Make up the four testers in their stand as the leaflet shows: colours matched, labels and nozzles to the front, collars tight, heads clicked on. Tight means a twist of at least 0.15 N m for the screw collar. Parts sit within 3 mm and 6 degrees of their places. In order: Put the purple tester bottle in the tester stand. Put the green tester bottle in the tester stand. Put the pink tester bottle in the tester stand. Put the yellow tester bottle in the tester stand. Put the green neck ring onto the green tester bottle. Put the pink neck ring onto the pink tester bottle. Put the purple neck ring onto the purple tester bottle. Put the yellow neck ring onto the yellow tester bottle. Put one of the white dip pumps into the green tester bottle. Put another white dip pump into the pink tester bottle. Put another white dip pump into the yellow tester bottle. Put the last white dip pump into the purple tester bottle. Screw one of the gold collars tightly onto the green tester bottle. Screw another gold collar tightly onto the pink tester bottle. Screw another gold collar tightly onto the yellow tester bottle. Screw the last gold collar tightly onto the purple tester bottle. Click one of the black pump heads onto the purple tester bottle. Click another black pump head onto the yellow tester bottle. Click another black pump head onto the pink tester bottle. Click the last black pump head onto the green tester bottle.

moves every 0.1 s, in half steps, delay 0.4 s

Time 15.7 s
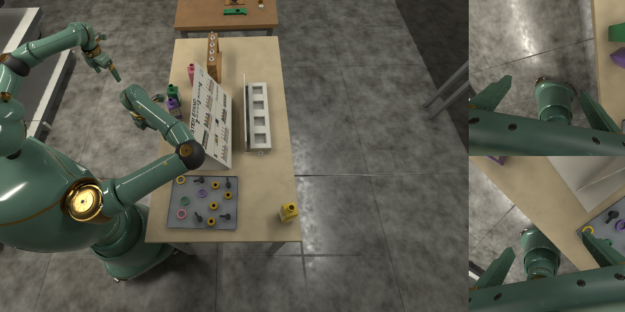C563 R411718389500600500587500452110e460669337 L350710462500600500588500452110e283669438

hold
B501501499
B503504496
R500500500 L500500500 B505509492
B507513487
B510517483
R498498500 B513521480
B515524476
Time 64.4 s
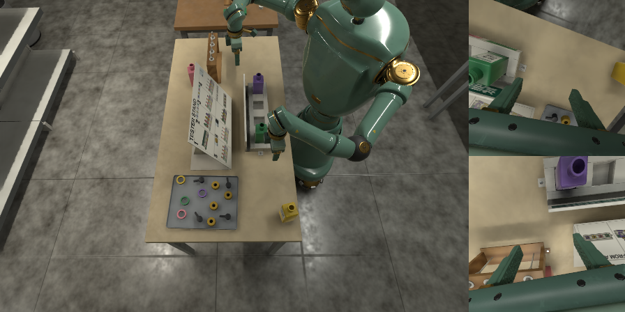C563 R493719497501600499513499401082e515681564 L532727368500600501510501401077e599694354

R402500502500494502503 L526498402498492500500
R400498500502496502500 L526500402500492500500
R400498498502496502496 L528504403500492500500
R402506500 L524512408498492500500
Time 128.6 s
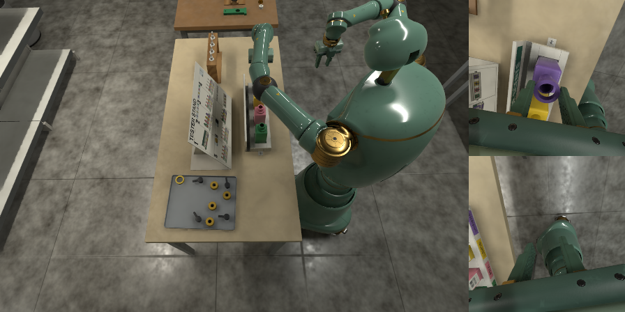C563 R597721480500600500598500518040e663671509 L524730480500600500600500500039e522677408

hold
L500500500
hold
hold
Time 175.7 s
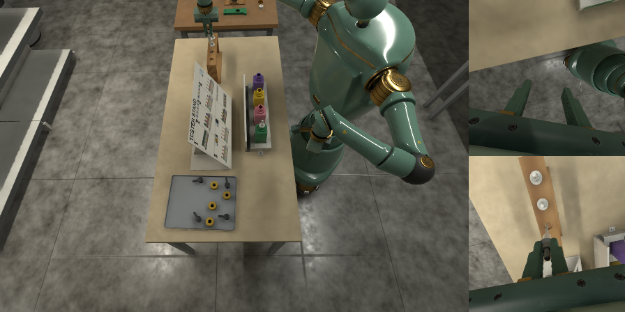C563 R462708526500600500600500499013e526667557 L566719363500600499544501590050e627673324

R585500446
R585500444
R581500438
R575500433
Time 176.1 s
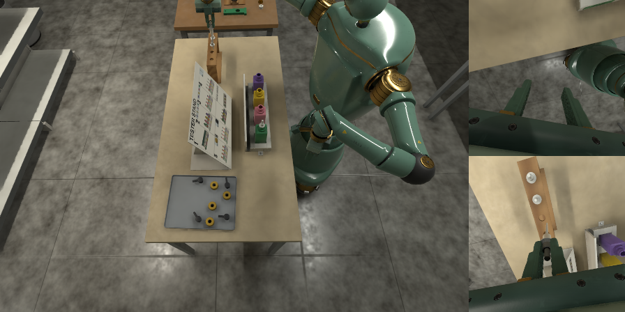C563 R468696522500600500600500499013e528661558 L566719363500600499544501590050e627673324

R564498425e480510478 Le500502500
R552496417
R542496409
R534496407
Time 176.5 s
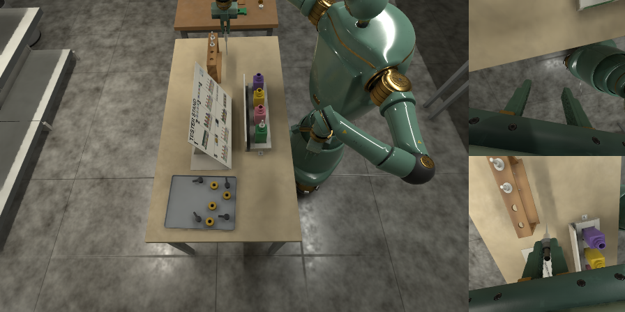C563 R486695509499600501600501499013e531663562 L566719363500600499544501590050e627673324

R528502409
R524506410
R526506410
R528504407
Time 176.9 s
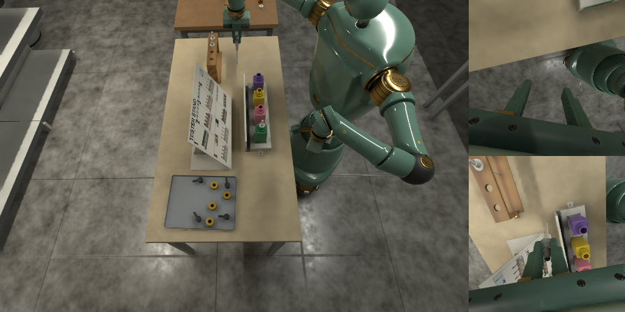C563 R498695492500600501600500499013e525663554 L566719363500600499544501590050e627673324

R530502405e480508414
R530500403
R530502403
R532506409
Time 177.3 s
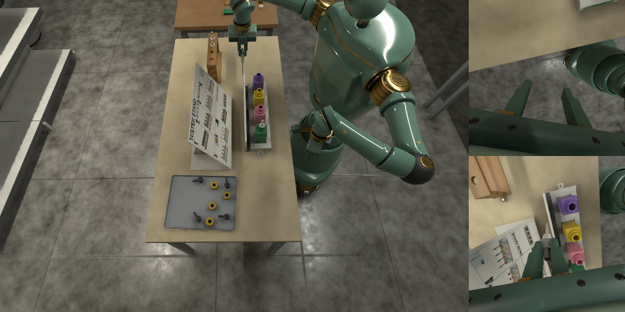C563 R504696472500600501600500499013e518663538 L566719363500600499544501590050e627673324

R532504423
R533500435
R537496447
R535494455
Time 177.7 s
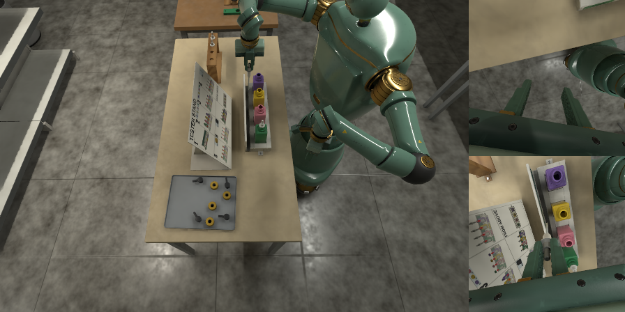C563 R510696450500600501600500499013e515663518 L566719363500600499544501590050e627673324

R527496467e505506464
R520498478
hold
hold
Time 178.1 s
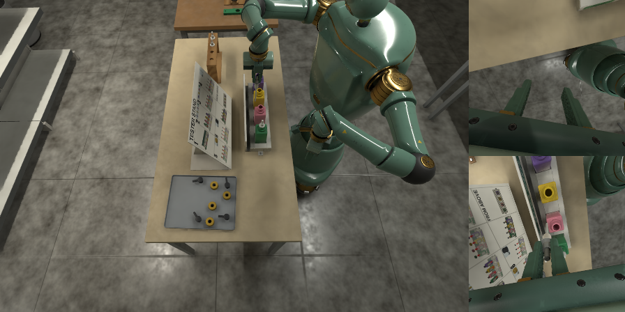C563 R518696435500600501600500499013e516663504 L566719363500600499544501590050e627673324

R502498502
hold
hold
R502504502
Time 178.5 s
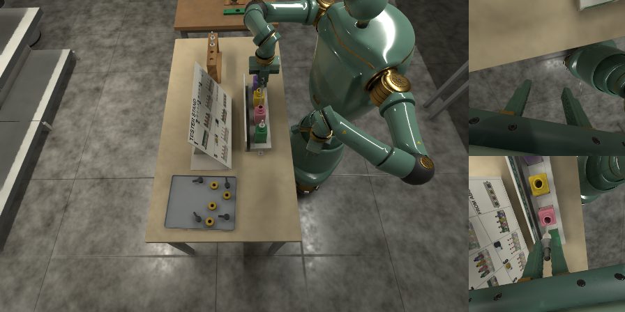C563 R522696430500600500600500499013e517664498 L566719362500600499544501590050e627673324

R502508502
R500514502
R502520502
R502530502
R502538500
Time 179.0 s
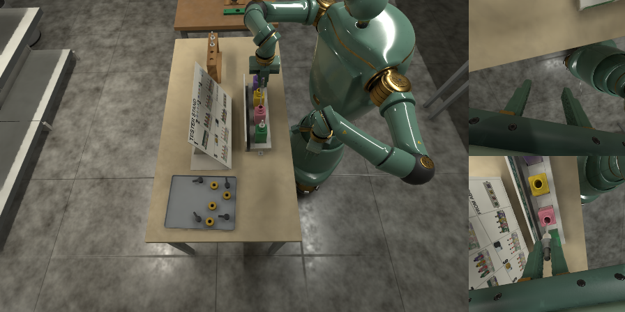C563 R522696430500600500600500499013e517664498 L566719362500600499544501590050e627673324

R504544500
R504544500
R502544500
R502544500
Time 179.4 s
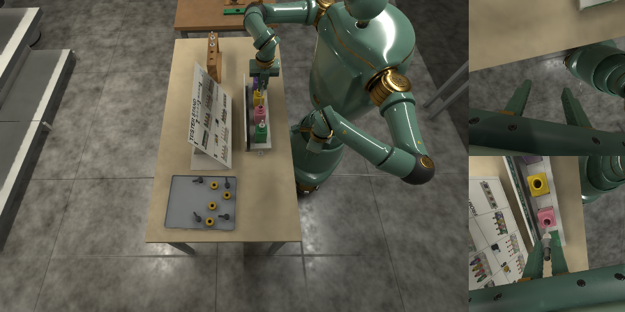C563 R522701430500600500600500499013e516667499 L566719362500600499544501590050e627673324

R502542502
R502536502
R502526502
R500516500
